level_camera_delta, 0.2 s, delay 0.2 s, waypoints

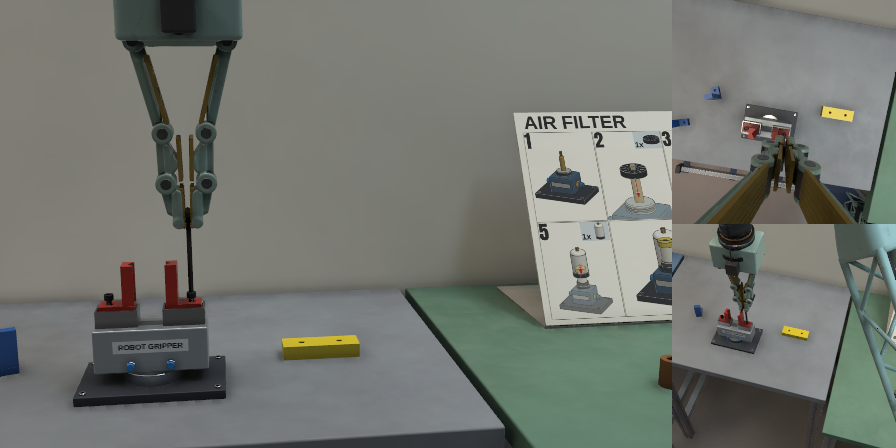R -152 144 817, 0 100 1, 99 0 17, 4. Camera 336, 0 20 98, 100 0 0

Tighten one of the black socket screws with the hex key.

R500499500499534500496
